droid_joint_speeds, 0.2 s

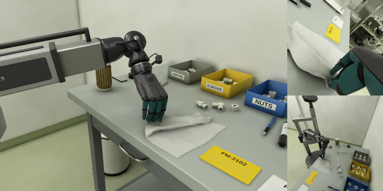R joints -26 97 99 -37 -91 78, 640 172 40, 0 0 -100, 57 -82 0, 1, tips 16 38 123, 21 60 122, 3 48 124, -13 48 119, -28 50 106. Torso joints 566. Camera 648 -445 386, -7 91 -41, 100 8 0

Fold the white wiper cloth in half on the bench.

[0.14, 0.18, 0.044, 0.03, -0.19, -0.07, 0.99, 0.000, 0.000, 0.000, 0.004, -0.011, -0.003, 0.000, 0.000, 0.000, 0.000, 0.000, 0.000, 0.000, 0.000, 0.000, 0.000]
